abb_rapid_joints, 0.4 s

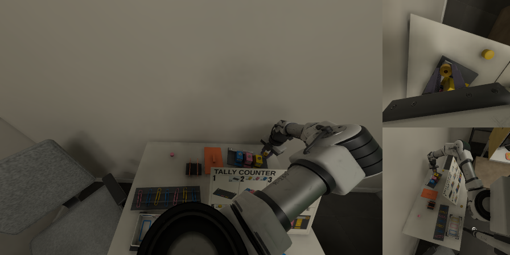R joints 64 110 -145 72 -43 51 42, 682 -428 46, 1 0 -100, -88 -47 -1, 26. Torso joints 679. Base. Camera 251 2 693, 71 1 -71, 2 -100 0
MoveAbsJ [64.1,109.8,-145.0,71.6,-43.5,51.1,41.8], vmax, fine, tool0;
g_MoveTo 26.5;
Set_torso [678.7];
Set_base [0.0,0.0,0.0];

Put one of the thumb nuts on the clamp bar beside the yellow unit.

MoveAbsJ [62.3,110.3,-148.4,70.9,-39.3,49.9,85.3], vmax, fine, tool0;
g_MoveTo 0.0;
Set_base [-0.1,0.0,0.0];
